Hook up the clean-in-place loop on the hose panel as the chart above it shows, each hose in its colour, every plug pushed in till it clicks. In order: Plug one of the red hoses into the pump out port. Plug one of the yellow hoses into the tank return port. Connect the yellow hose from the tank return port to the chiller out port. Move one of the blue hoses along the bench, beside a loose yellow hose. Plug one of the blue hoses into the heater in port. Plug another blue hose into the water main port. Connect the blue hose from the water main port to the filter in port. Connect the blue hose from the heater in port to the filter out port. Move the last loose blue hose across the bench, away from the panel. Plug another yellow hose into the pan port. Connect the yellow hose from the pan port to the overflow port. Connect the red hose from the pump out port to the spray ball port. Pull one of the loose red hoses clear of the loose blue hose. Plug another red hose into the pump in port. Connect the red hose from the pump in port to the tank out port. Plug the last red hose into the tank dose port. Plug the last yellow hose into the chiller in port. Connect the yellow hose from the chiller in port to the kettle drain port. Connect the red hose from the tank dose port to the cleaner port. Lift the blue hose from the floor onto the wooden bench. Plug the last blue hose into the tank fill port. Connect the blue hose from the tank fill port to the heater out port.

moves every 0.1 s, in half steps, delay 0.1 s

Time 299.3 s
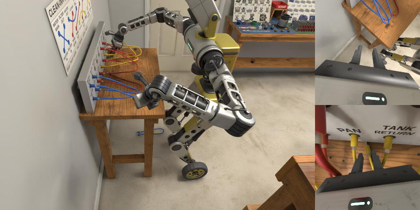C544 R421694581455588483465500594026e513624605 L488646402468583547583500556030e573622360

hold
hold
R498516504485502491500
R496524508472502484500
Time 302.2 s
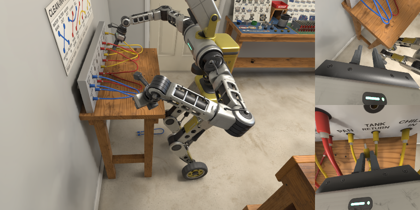C544 R427681589455588485477505597016e522621611 L488646401469583547583500556030e573622360

hold
R503498500
hold
hold
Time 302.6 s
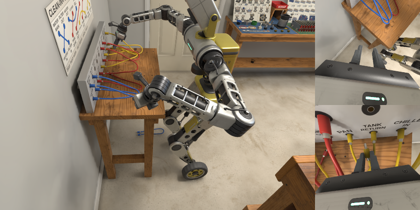C544 R427680589455588485477505597016e522621611 L488646402469583547583500556030e573622360

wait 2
R502484499503500495500
R502470499505502491500e486484493 Le502500499
R502466496505504488500
R502466499505504488500
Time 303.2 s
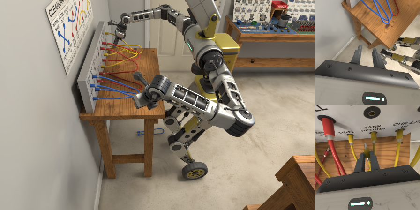C544 R428676589459590488478504598016e520619610 L488646402469583547583500556030e573622360

R503466500507504489500
R503462497507504489500
R503464500507504489500
R498468504505506491500
